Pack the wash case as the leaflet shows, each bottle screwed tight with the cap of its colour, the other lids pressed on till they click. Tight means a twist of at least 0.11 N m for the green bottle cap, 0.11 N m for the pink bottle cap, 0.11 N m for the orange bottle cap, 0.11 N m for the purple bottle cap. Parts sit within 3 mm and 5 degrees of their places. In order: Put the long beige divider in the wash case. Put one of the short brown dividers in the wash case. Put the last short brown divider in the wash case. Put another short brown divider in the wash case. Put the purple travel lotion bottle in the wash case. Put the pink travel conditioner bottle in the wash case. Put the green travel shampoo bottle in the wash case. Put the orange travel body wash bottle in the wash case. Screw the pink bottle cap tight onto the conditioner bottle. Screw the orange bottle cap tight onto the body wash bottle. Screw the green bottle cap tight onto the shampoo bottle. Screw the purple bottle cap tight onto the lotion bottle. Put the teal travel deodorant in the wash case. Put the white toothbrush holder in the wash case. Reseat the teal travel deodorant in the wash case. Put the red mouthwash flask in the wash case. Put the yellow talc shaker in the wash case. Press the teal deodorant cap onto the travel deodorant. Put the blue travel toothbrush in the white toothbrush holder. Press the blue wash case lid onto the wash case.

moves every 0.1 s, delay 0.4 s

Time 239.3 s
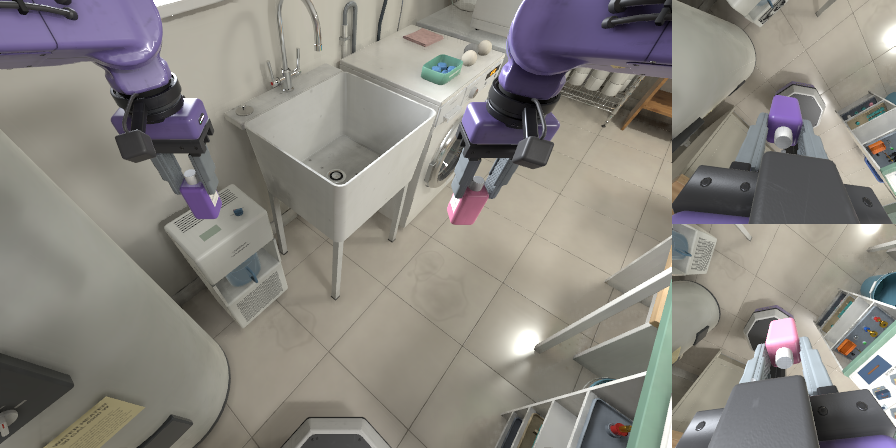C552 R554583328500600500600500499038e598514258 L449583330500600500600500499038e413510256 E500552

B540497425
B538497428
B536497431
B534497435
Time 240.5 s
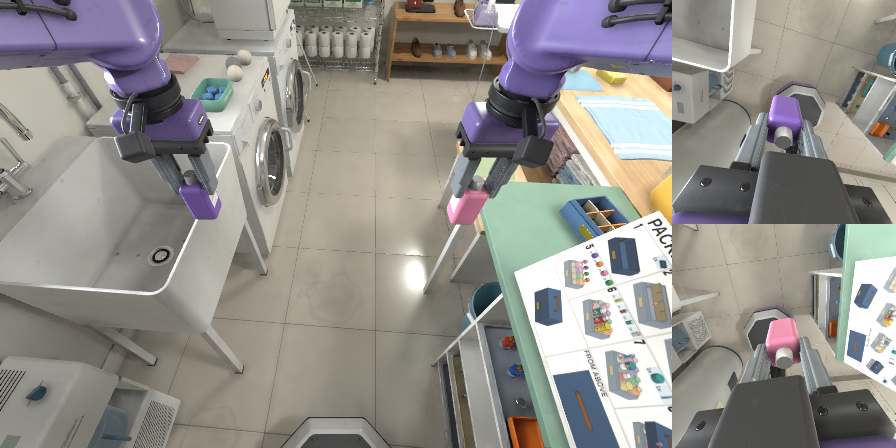C552 R553583328500600500600500499038e598514258 L449583330500600500600500499038e412510256 E500552

L499499498 B508499484
R498499499 L498499498 B505499489
B503499495
B505499498
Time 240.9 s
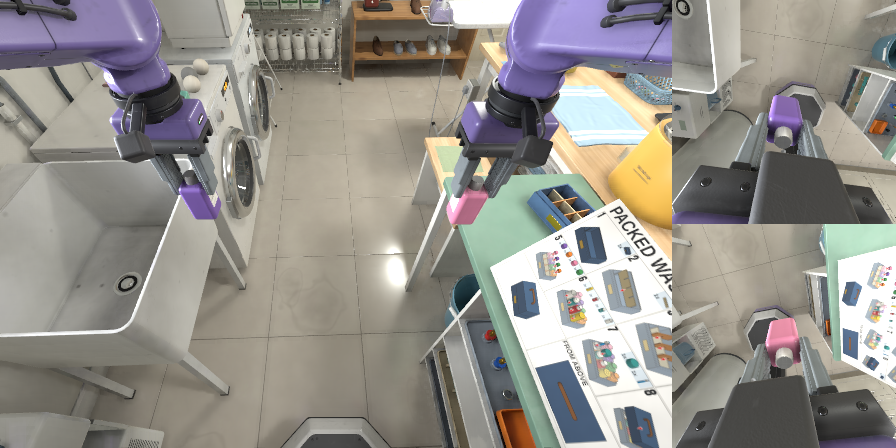C552 R553583328500600500600500499038e598514258 L448583330500600500600500499038e412510256 E500552

B513499498
B523499500
B532499505
B541500510
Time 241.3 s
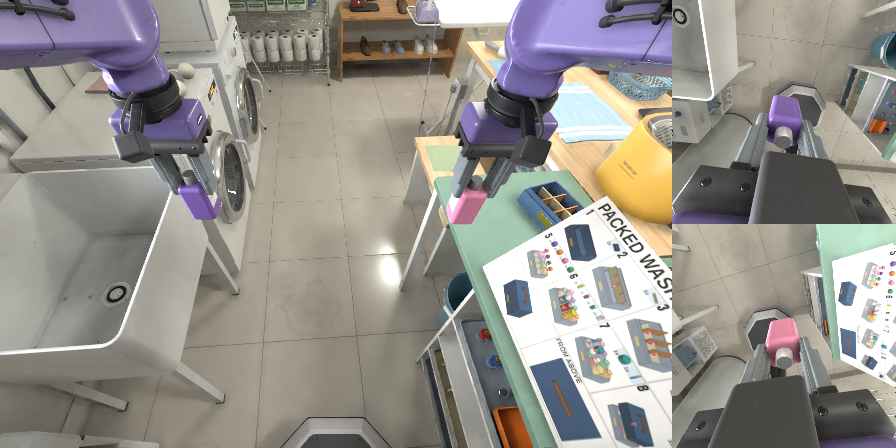C552 R553583328500600500600500499038e598514258 L448583330500600500600500499038e412510256 E500552

B549500511
B556501510
B561501509
B566501508
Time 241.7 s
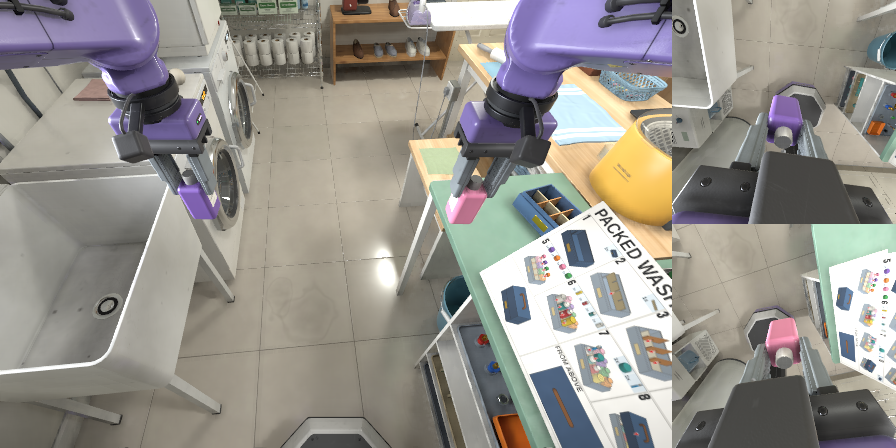C552 R553583329500600501600500499038e597514260 L448583330500600500600500499038e412510258 E500552

R501500501 B569502507
B571502507
B571502504
B570502502
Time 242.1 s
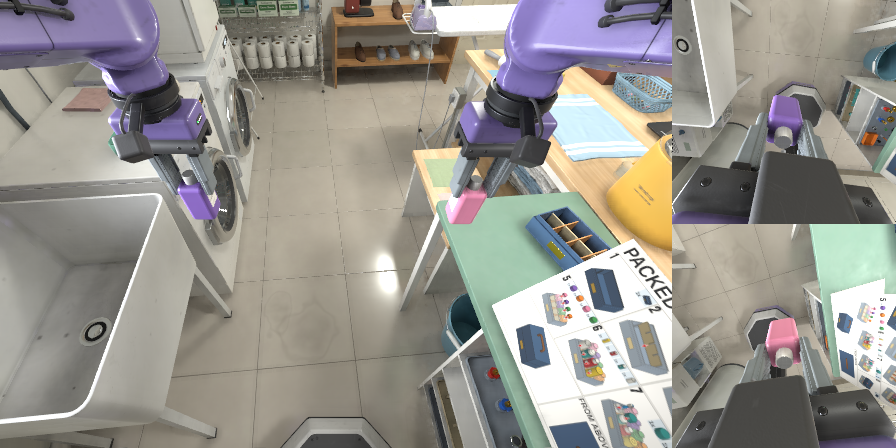C552 R553583328500600500600500499038e598514259 L448583330500600500600500499038e412510257 E500552

B567502501
B563502500
B559502499
B553502498
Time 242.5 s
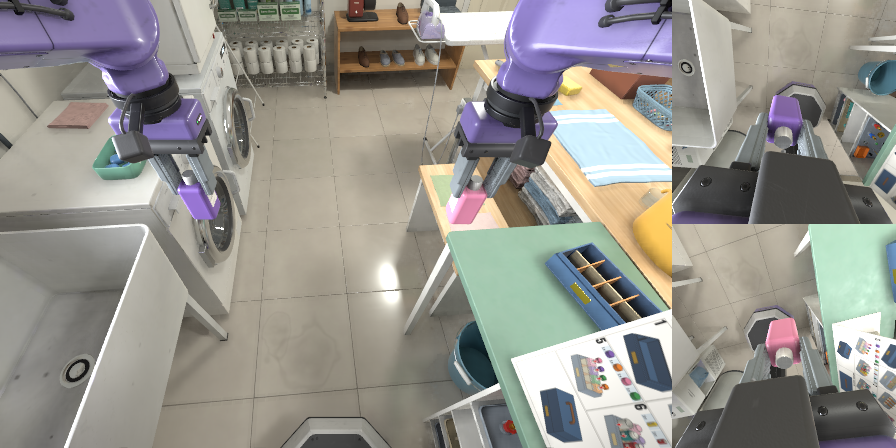C552 R553583328500600500600500499038e598514258 L448583330500600500600500499038e412510256 E500552

B545501497
B536501496
B528501497
B518501497
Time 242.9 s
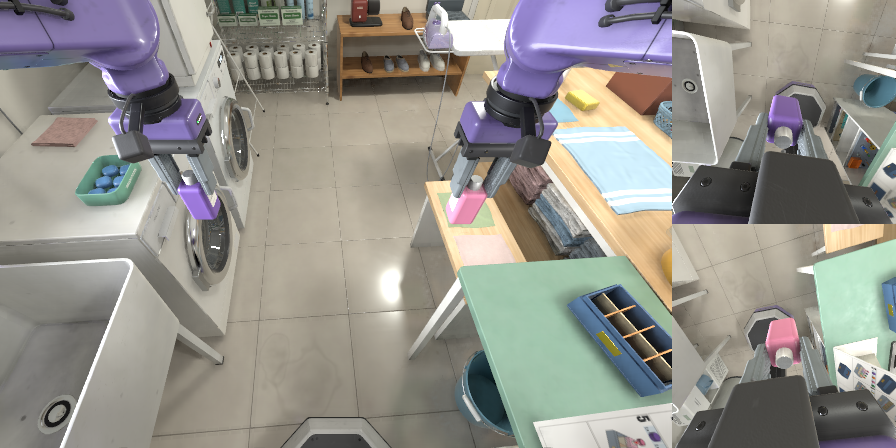C552 R553583328500600500600500499038e598514258 L448583330500600500600500499038e412510256 E500552

B508501497
hold
hold
hold
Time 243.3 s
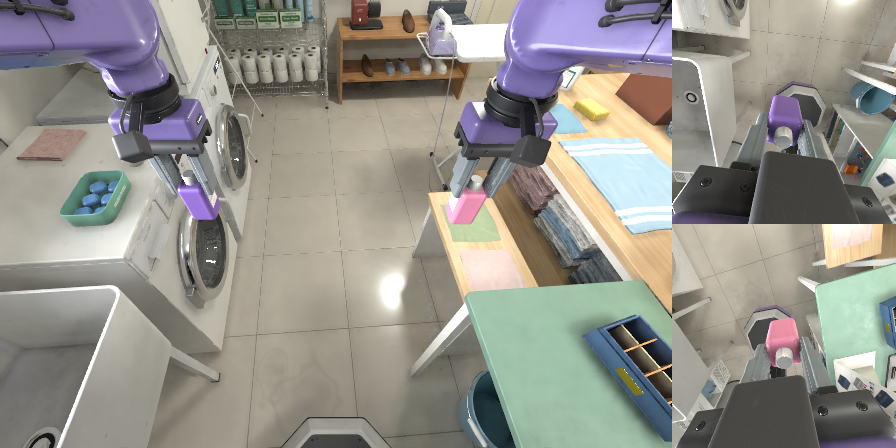C552 R553583328500600500600500499038e598514257 L448583330500600499600500499038e412510255 E500552

hold
hold
hold
hold
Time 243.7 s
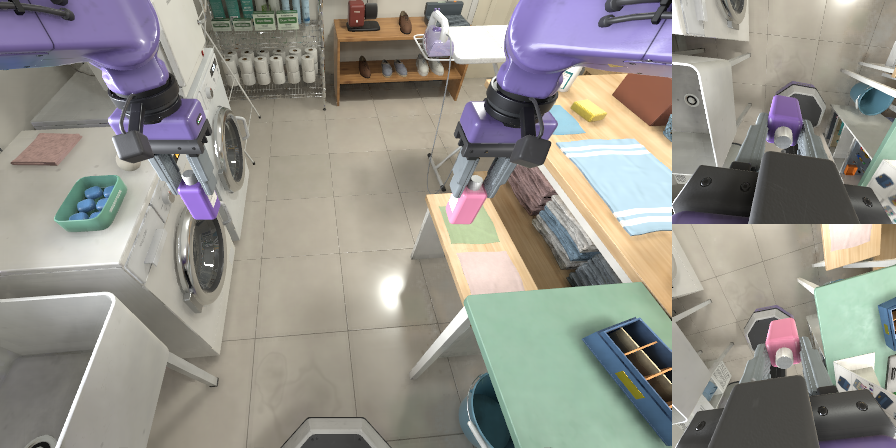C552 R553583328500600500600500499038e598514259 L448583330500600500600500499038e412510257 E500552

hold
B503500500
B513500500
B528500499
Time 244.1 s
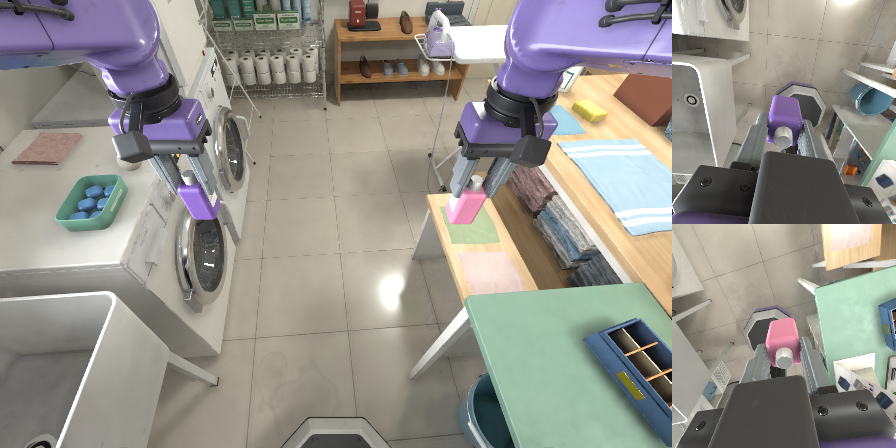C552 R553583328500600500600500499038e598514258 L448583330500600500600500499038e412510256 E500552

B542500496
B551499494
B553499495
B547499497
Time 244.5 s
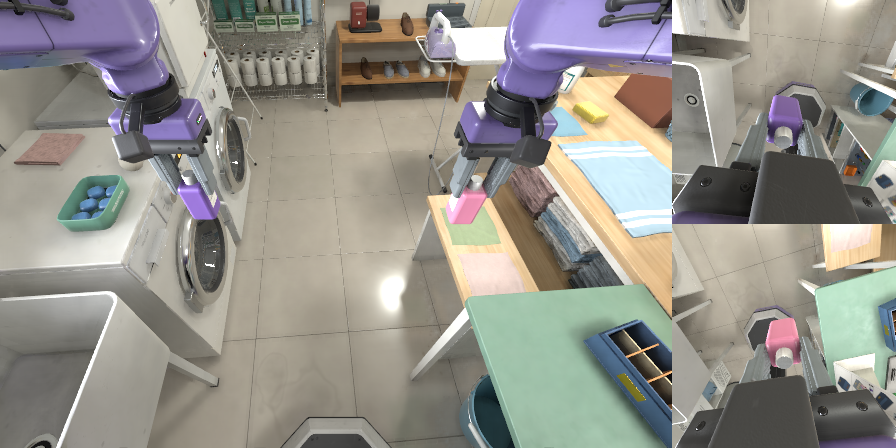C551 R553582329500600501600500499038e598514260 L448583330500600500600500499038e412510258 E500552

B535499498
B519499499
B506499498
B501499494
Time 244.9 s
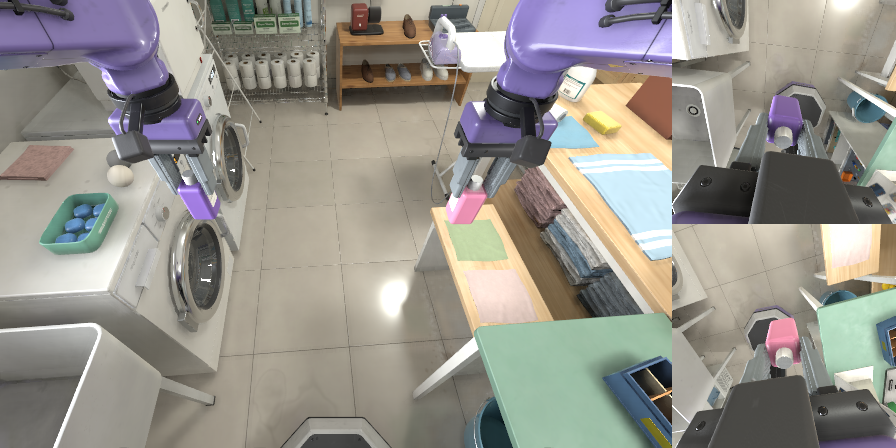C552 R553583328500600500600500499038e598514257 L448583330500600499600500499038e412510255 E500552

B502499487
B504499479
B505499471
L501501503 B506499463
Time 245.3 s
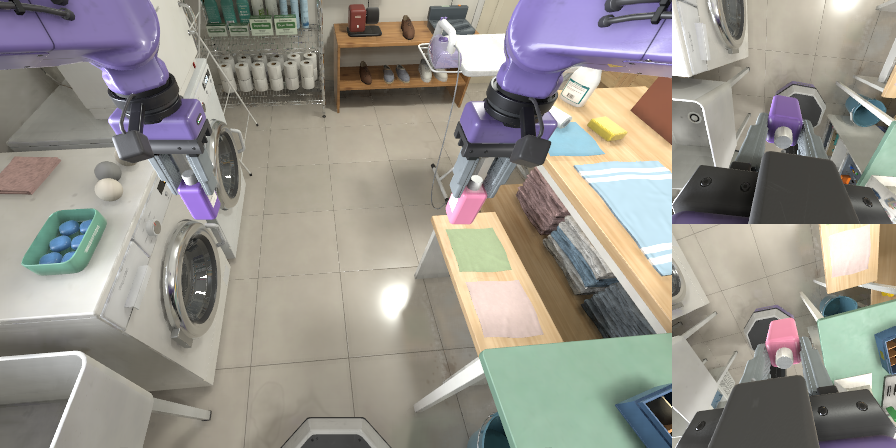C552 R553583328500600500600500499038e598514257 L448583330500600499600500499038e412510255 E500552

R502499499 B507499456
L502498498 B509499449
B510499443
B510499438
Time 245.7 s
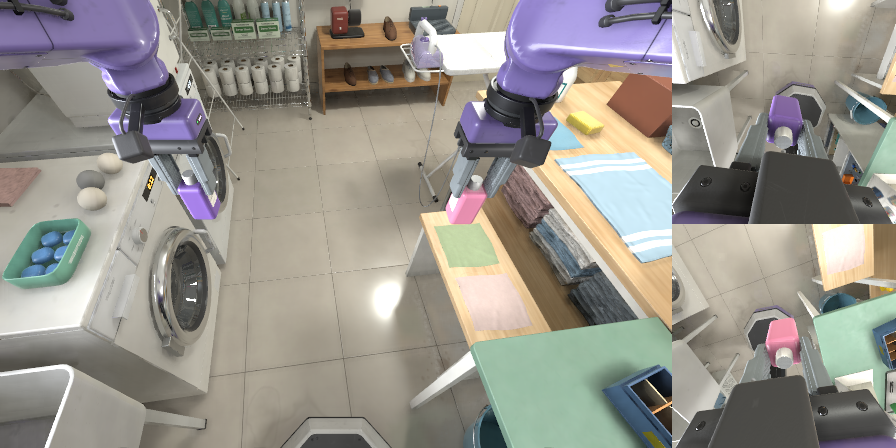C552 R553583328500600500600500499038e598514258 L448583330500600500600500499038e412510256 E500552

B511499433
B512498428
L501499499 B513498424
B513498421
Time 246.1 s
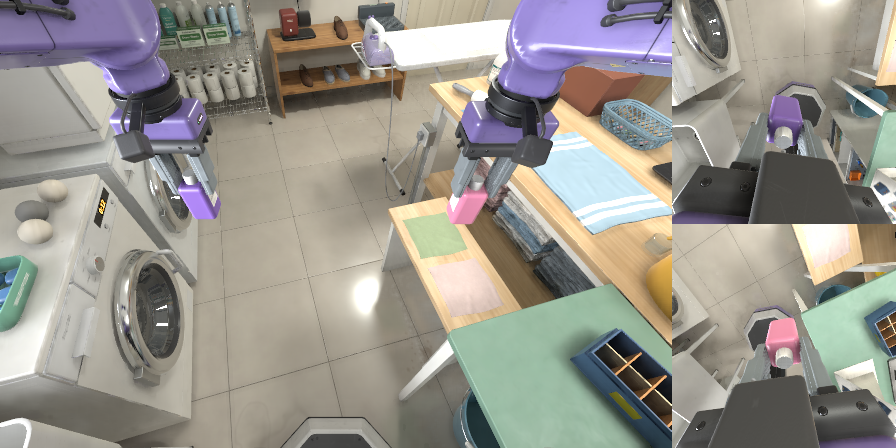C552 R553582328500600500600500499038e598514259 L448583330500600500600500499038e412510257 E500552

R501500499 B514498419
R501500499 B514498417
B514498417
B514498416
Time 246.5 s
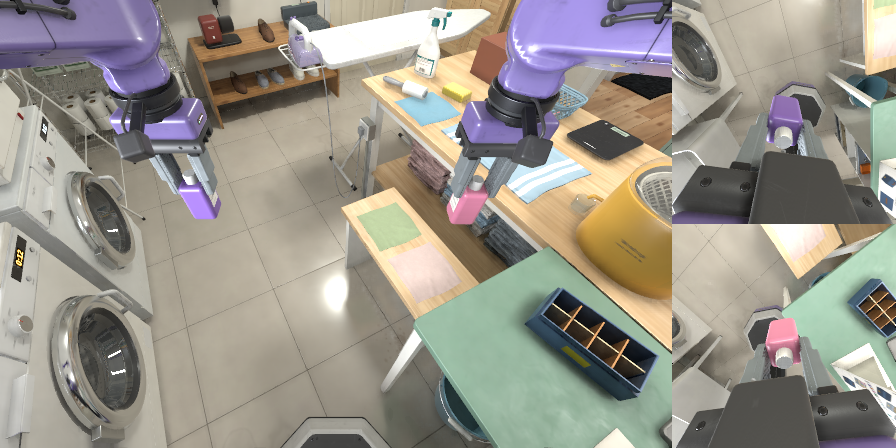C552 R553583328500600500600500499038e598514258 L449583330500600500600500499038e413510256 E500552

B514498415
B514498416
B513498418
B513498420
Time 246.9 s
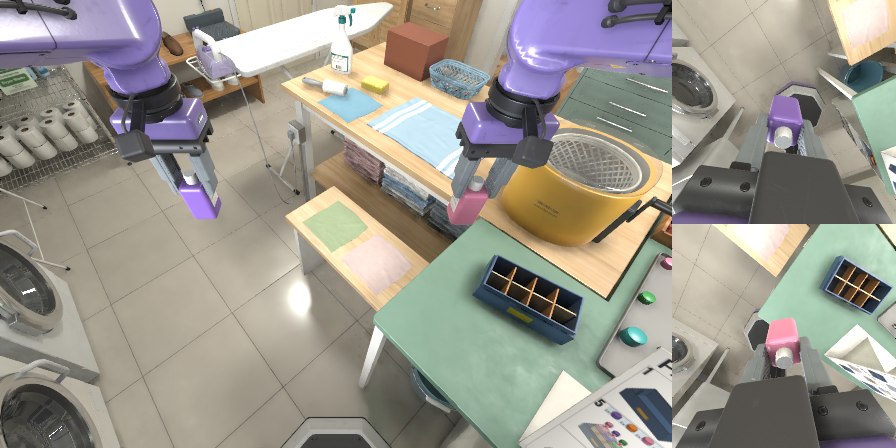C552 R554583328500600500600500499038e598514258 L449583330500600500600500499038e413510256 E500552

B512498422
B512498426
B511498431
B511498436
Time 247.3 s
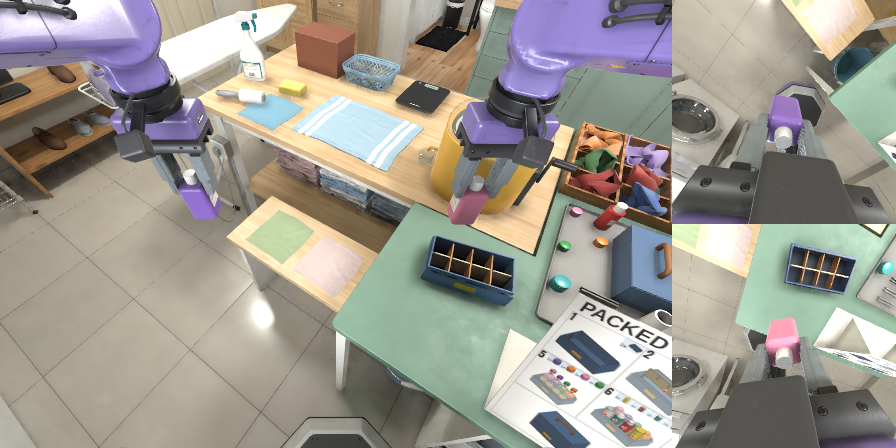C552 R554583328500600500600500499038e598514258 L449583330500600500600500499038e412510256 E500552

B509498441
B508498446
R499499499 B507498452
R499499499 B507498458
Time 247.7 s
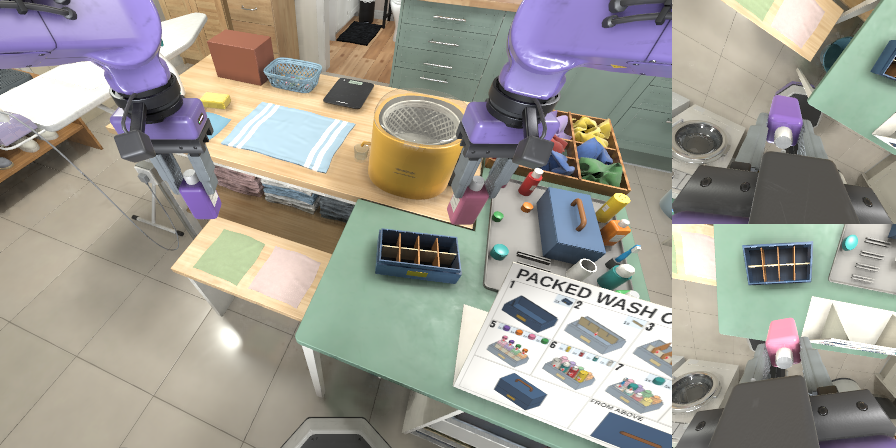C552 R554583328500600500600500499038e598514258 L449583330500600500600500499038e412510257 E500552

L499500499 B505498465
B504498473
B503498480
R498499499 B502498487
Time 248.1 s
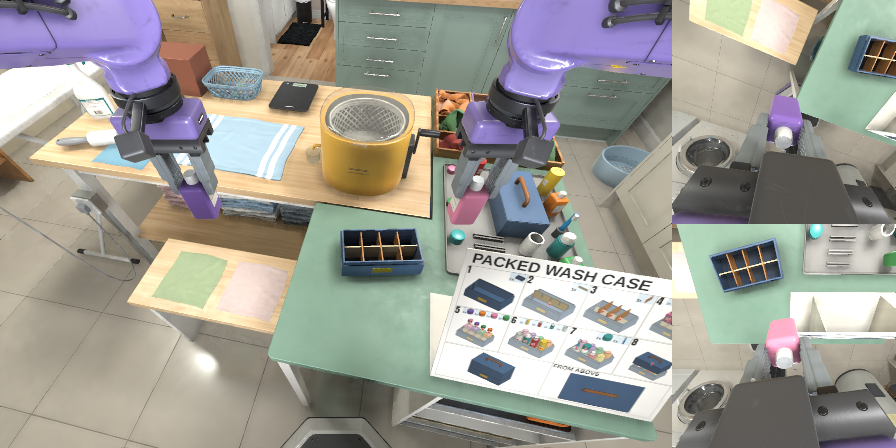C552 R554583328500600500600500499038e598514258 L449583330500600500600500499038e412510256 E500552

L498499499
hold
R499499500 L499499499
hold
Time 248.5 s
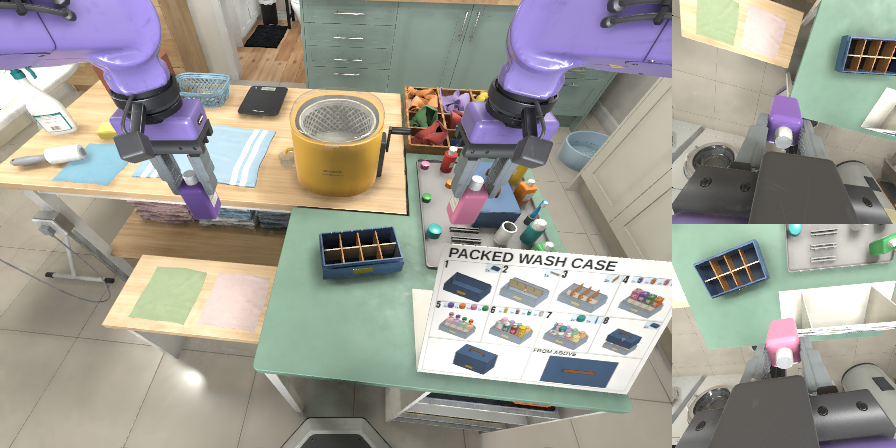C552 R553583328500600500600500499038e598514258 L448583330500600500600500499038e412510256 E500552

hold
hold
hold
hold
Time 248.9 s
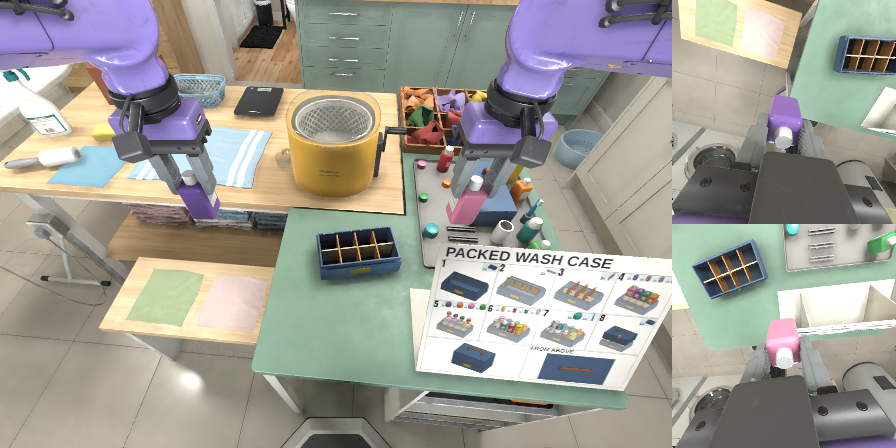C552 R553583328500600500600500499038e598514258 L448583330500600500600500499038e412510256 E500552

R499500500 B500500500
R496500502500497500500
R493502505500494500500
R488503509500490500500
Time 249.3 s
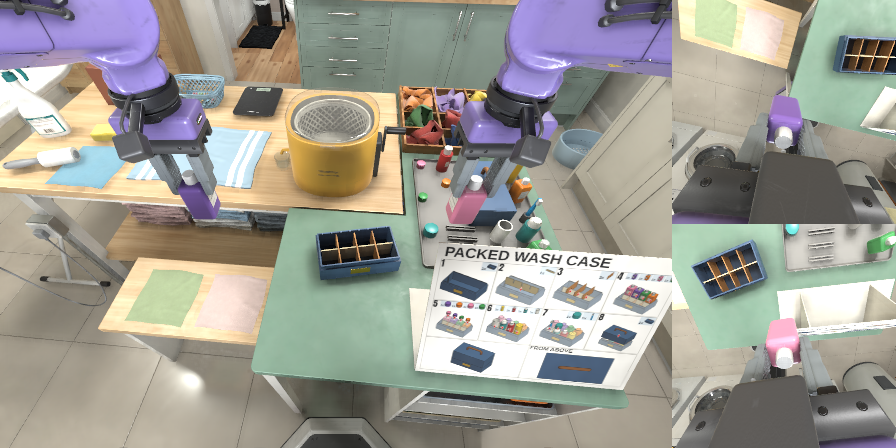C552 R553583328500600500600500499038e598514258 L448583330500600500600500499038e412510256 E500552

R483505512500486500500
R479506514500483500500
R476507516500481500500
R475507517501480500500
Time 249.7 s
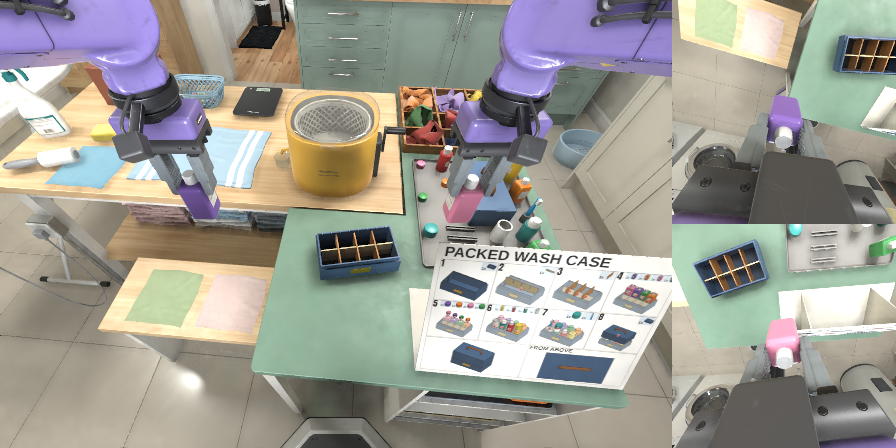C552 R552583329500600500600500503038e597514260 L448583330500600500600500499038e412510256 E500552

R475507518501480500500
R475508518501480500500
R476509517500479500500e488513526
R476509517500479500500
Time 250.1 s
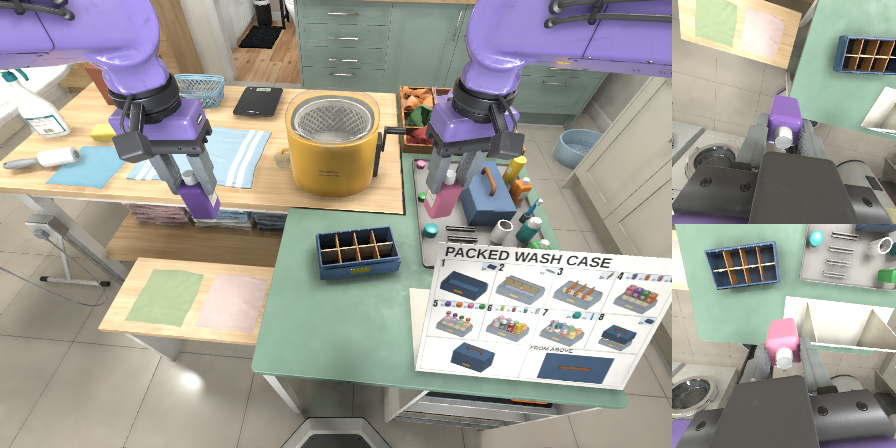C552 R545585334500600499597500523038e593516266 L448583330500600500600500499038e412510256 E500552

R476509516500479501500
R475508517500480501500
R475508517501480500500
R476507518501480500500
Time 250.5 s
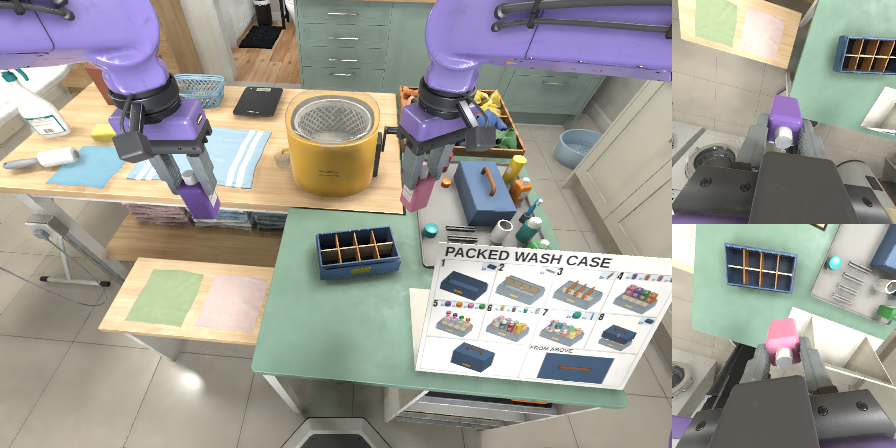C552 R536588341501600500589499546038e588519275 L448583330500600500600500499038e412510256 E500552

R476507518501479500500
R476508518500479500500
R476509517500479500500
R476512516500480500500
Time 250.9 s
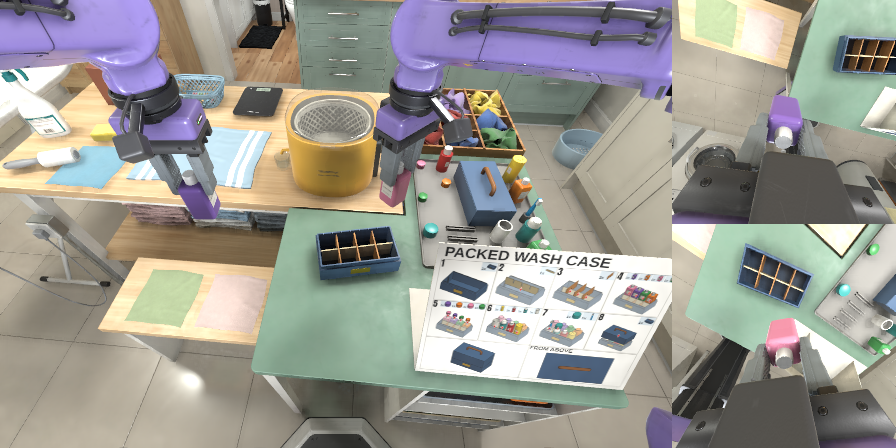C552 R528591347501600500575500566038e582523283 L448583330500600500600500499038e412510256 E500552

R476515515501480500500
R477521511501480500500e485522517
R478527508501480501500e487523516
R479532505500479501500e488523515
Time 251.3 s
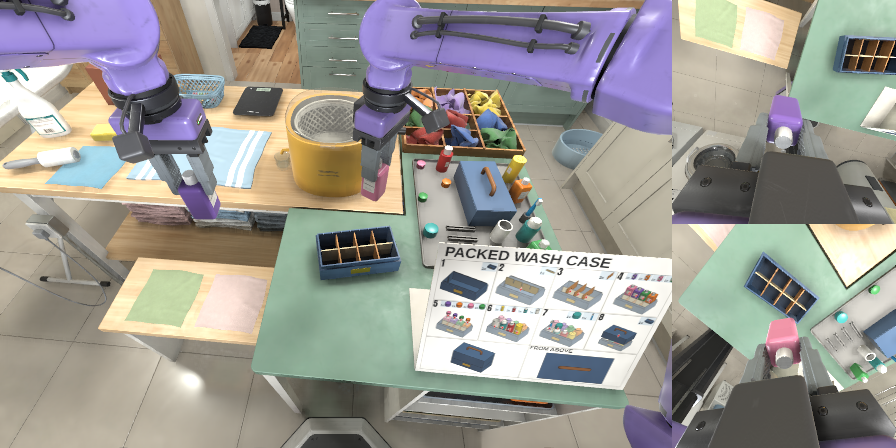C552 R519594353501600500556500583038e575528290 L448583330500600500600500499038e412510256 E500552

R480534504500479500500e487522513
R480535503501479500500
R480536503501480500500
R479535504501480500500
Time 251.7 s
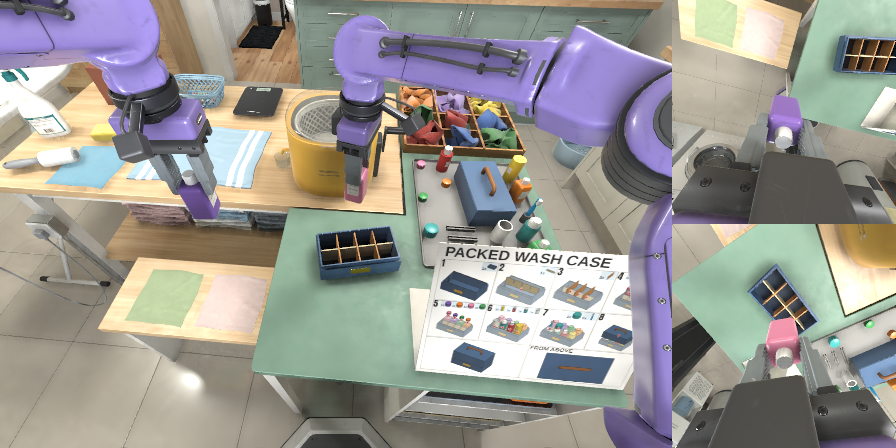C552 R511602357501600500535500594038e569535296 L448583330500600500600500499038e412510256 E500552

R480535504500480500500
R482537504500482500500
R485539503500485501500
R490541502501490501500e492526507
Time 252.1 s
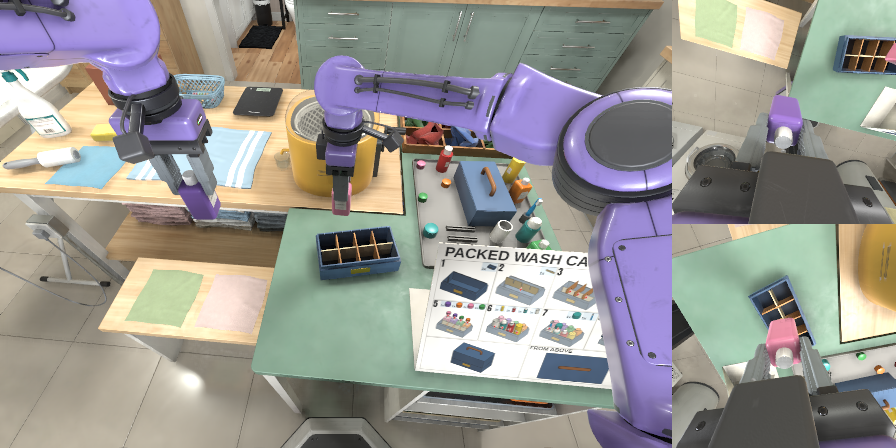C552 R504614358501600500510500599038e564543300 L448583330500600500600500499038e412510256 E500552

R496541501e496524506
R499536500
R500527500
R500516500
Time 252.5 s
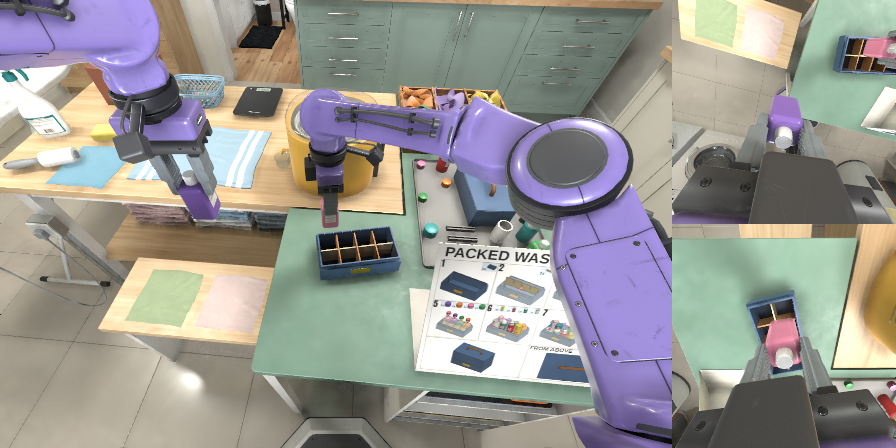C552 R498627360500600500490500599038e558552303 L448583330500600500600500499038e412510256 E500552

hold
hold
hold
hold
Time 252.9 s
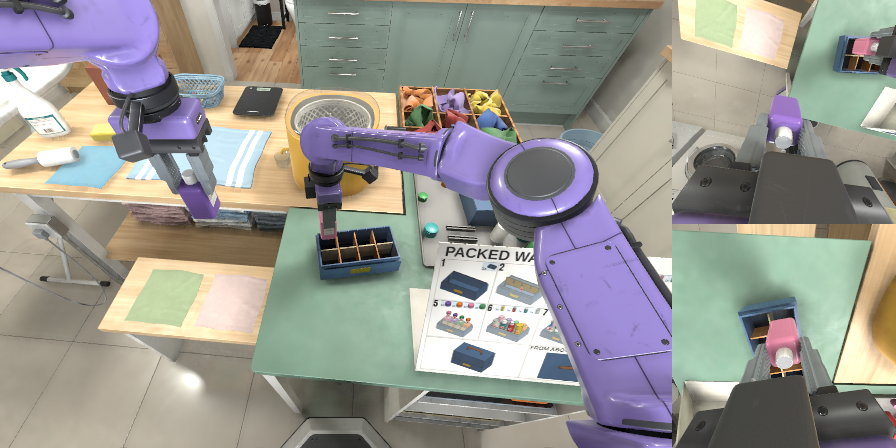C552 R497639360500600501487499599038e556559305 L448583330500600500600500499038e412510256 E500552

R500500500
R499501499
R499504499
R499506499
R500507500
R500507500
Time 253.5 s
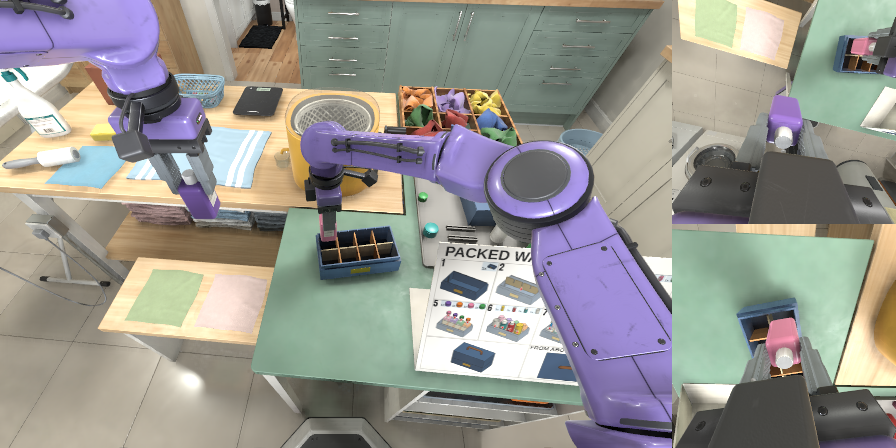C552 R497640360500600501487499599038e556560305 L448583330500600500600500499038e412510256 E500552

R500507499
R500507499
R500506499
R500506499
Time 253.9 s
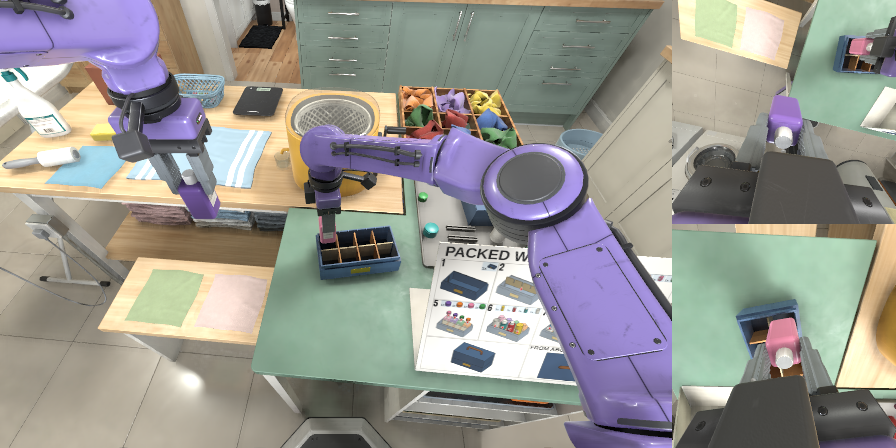C552 R497642360500600501487499599038e556561305 L448583330500600500600500499038e412510256 E500552

R500506499
R500507499
R500507500
R500507500
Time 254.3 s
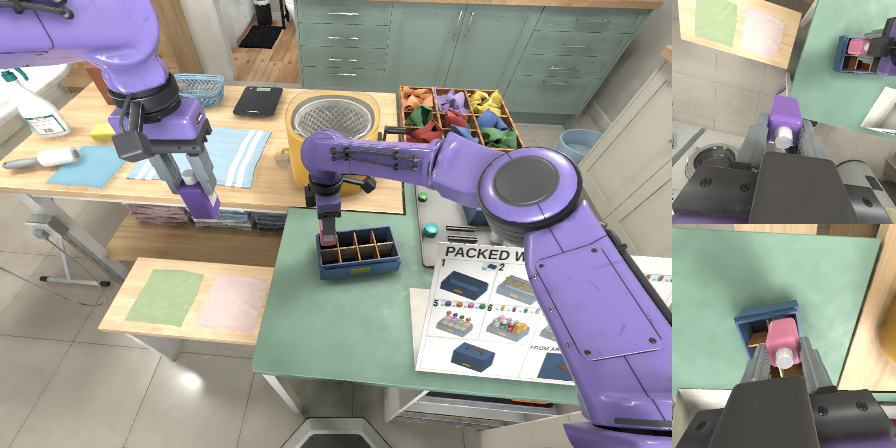C552 R497645360500600501487499599038e555562305 L448583330500600500600500499038e412510256 E500552

R500507500
R500507500
R500507500
R500507500
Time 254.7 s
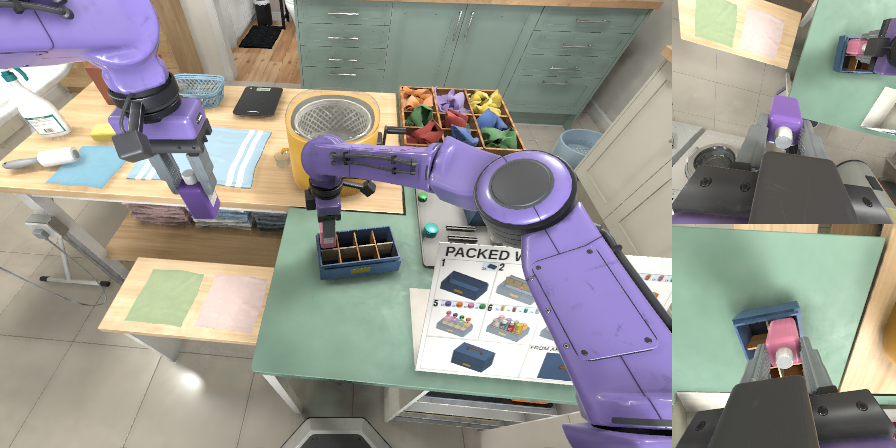C552 R497647360500600501487499599038e555564306 L448583330500600500600500499038e412510256 E500552

R500506500
R500506500
R500506499
R500507499
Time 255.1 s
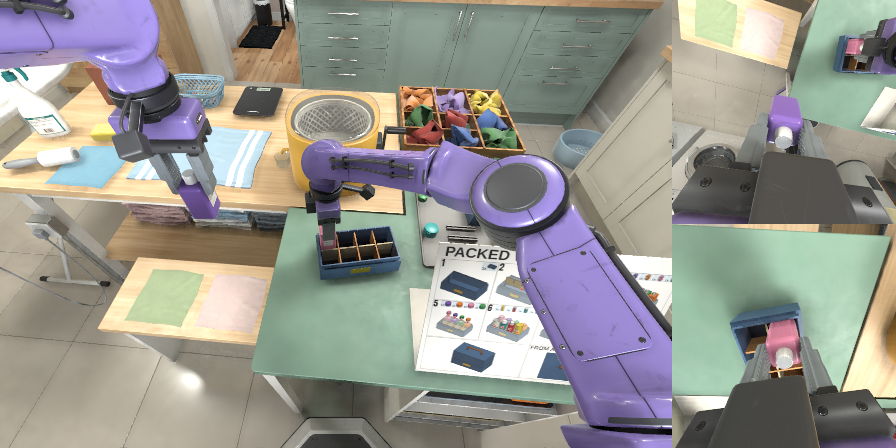C552 R497650360500600501487499599038e554565306 L448583330500600500600500499038e412510256 E500552

R500507499
R501506500
R501506500
R500506500
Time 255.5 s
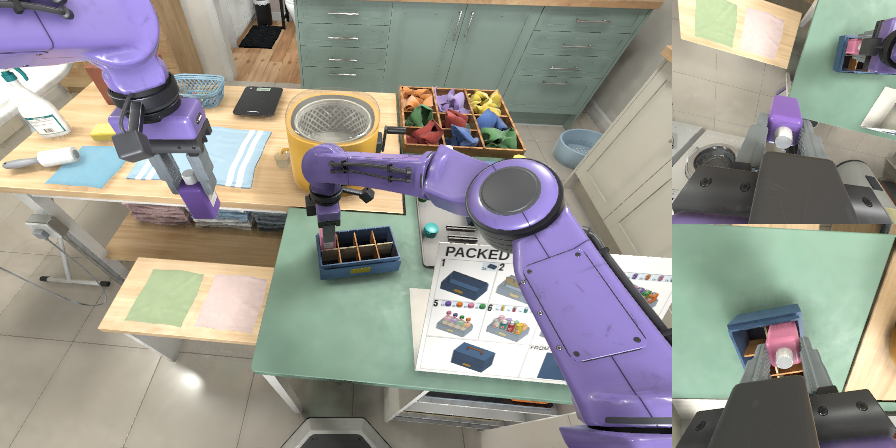C552 R497652360500600501487499599038e554566306 L448583330500600500600500499038e412510256 E500552

R500507499
R500507499
R500507499
R500507500
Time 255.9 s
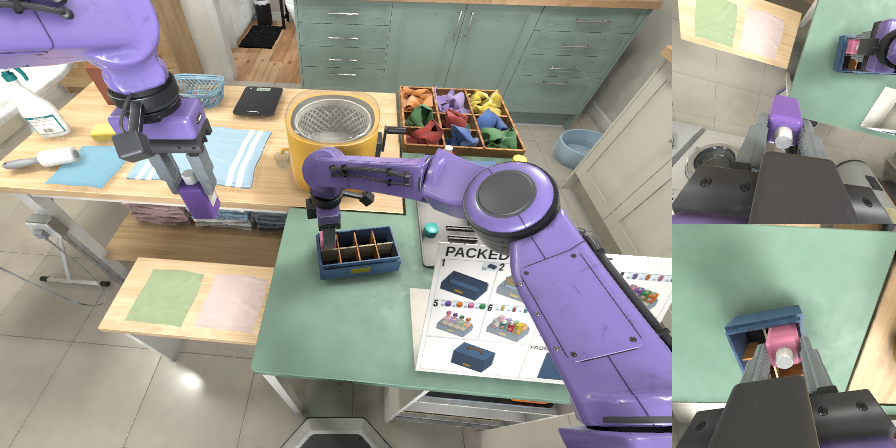C552 R497655360500600501487499599038e554568306 L448583330500600500600500499038e412510256 E500552

R500506500
R500506500e499508501
R500505499 Le500499500
R500505499
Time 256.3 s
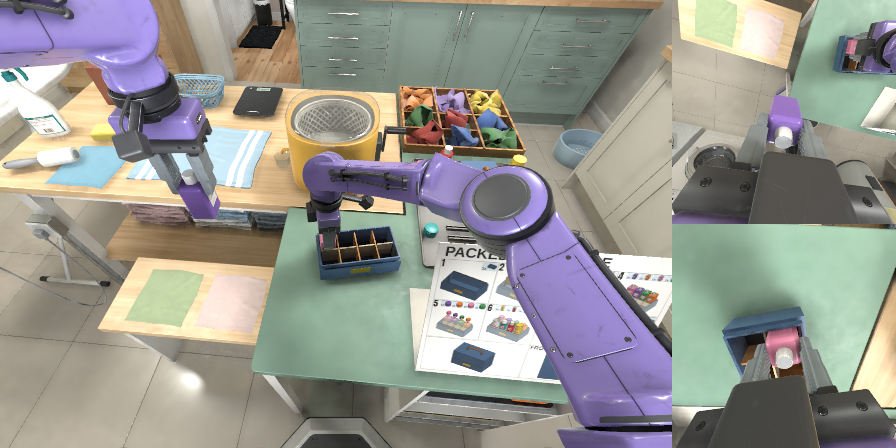C552 R497657359500600501487499599038e553569306 L448583330500600500600500499038e412510256 E500552

R500499500
hold
hold
hold
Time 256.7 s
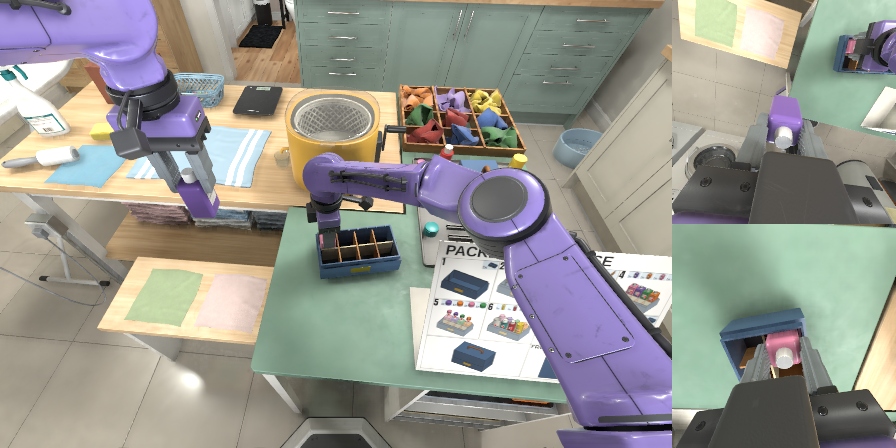C552 R497658360500600501487499599038e553571306 L448582330500600500600500499038e412510256 E500552

hold
hold
R500500499500500500518
hold
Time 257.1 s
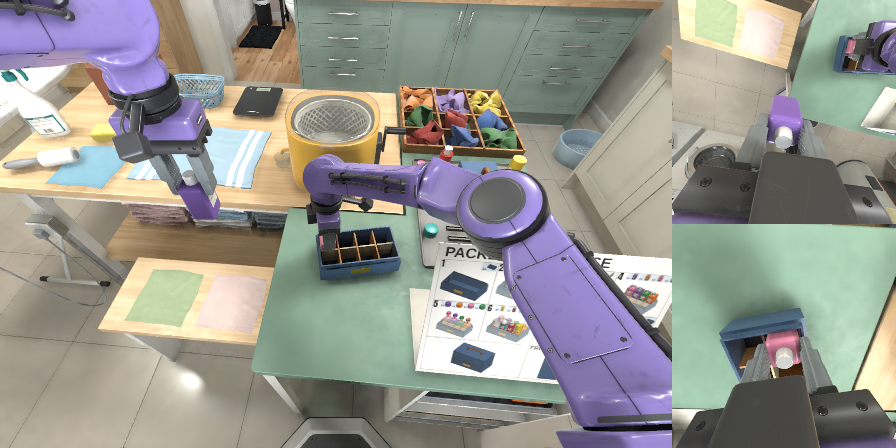C552 R497659360500600501487499599038e553571306 L448583330500600500600500499038e412510256 E500552

hold
hold
hold
hold
